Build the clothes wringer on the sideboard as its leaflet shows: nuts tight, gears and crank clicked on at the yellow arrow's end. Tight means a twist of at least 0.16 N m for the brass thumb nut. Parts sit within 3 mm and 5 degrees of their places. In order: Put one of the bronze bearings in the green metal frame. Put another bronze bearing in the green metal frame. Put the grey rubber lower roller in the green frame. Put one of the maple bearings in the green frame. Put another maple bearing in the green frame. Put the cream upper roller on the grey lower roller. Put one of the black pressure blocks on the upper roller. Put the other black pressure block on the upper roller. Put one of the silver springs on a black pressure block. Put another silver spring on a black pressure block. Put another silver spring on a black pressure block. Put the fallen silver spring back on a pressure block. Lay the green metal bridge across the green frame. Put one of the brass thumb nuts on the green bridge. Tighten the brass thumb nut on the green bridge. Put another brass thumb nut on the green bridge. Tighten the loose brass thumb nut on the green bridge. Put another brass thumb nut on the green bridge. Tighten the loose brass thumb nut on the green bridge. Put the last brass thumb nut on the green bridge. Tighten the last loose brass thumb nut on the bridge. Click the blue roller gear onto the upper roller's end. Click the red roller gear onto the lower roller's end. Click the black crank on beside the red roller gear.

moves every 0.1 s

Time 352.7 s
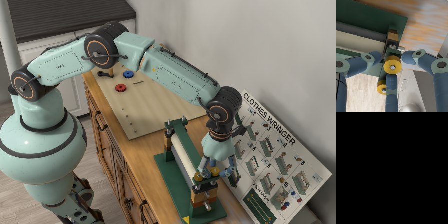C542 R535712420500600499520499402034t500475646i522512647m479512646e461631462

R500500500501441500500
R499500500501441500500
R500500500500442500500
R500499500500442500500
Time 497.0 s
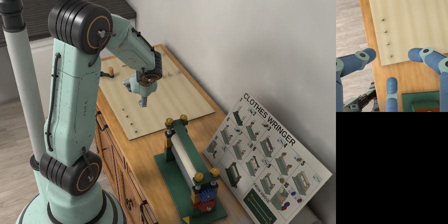C542 R474709509482585550592532479052t500466647i529517647m471517647e455595423

R469509558488500496500
R468510557487501496500t500502500i499499500m502499500
R468509556487501495500t500501500m501500500
R468509556487500495500
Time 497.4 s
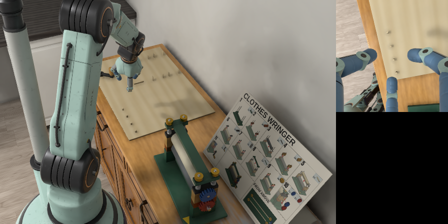C542 R461713533489594532594521473049t500468647i528517646m472516647e453602444

R468508554488500495500
R468508554488500495500
R468510554487500495500
R470514553488501496500
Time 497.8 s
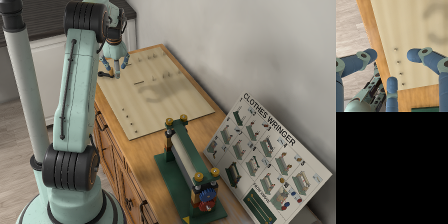C542 R448716556496599512595508470049t500468647i528516646m472516647e446619469

R475525546490501497500
R482535535493500497500
R490542520497500498500
R497542508500500500500
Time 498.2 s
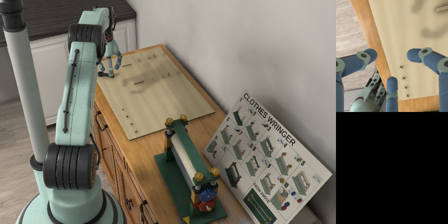C542 R439731571500600500595500469049t500468647i528516646m472516647e440645487

R500532502
R501520501
R500509500
R500503500
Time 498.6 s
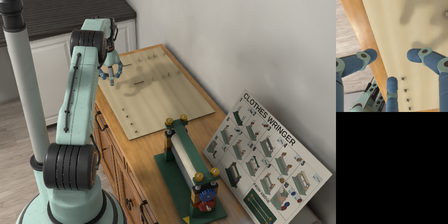C542 R440741572500600500595500469049t500468647i528516646m472516647e441649489

hold
hold
R500500500
B500503500
B500509500
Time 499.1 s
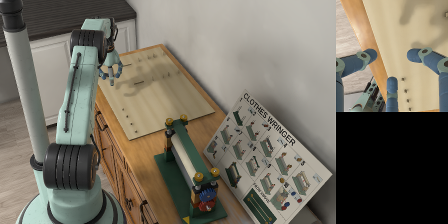C542 R439740572500600501595501469049t500468647i528516646m472517647e440649489

B500515500
B500520500
B500525501
B501529501
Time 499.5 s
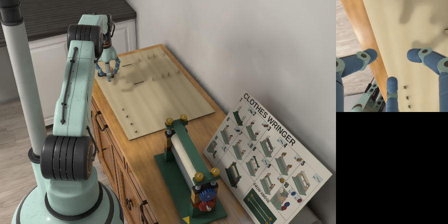C542 R435740581500600501595501469049t500468647i528516646m472517647e437649497

B501532500
B500534500
B500536500
B500535501
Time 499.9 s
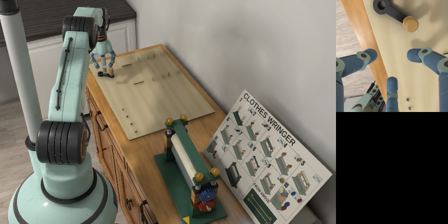C542 R428741595500600501595500469049t500468647i528516646m472517647e431649510

B501533501
B501531500
B500528500
B500524500
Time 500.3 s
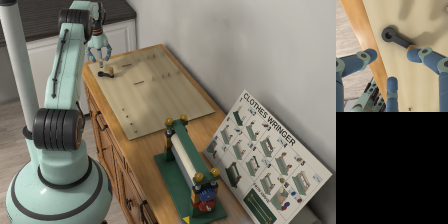C542 R423741607500600501595500469049t500468647i528516646m472516647e425649523

B500519501
B500513500
B500507500
hold
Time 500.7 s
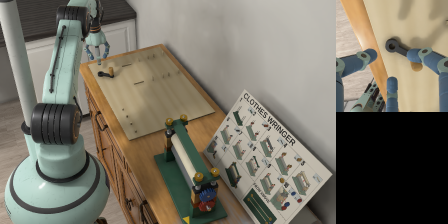C542 R420741611500600501595500470049t500468647i528516646m472517647e422649528

hold
hold
hold
hold
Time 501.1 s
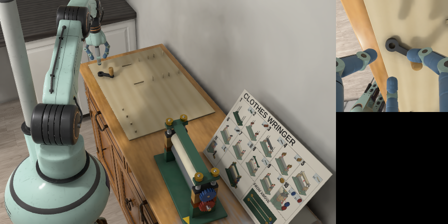C542 R421741611500600501595500470049t500468647i528516646m472517647e422649528

R499514500
R499527500499500500500
R500528500
R501520500
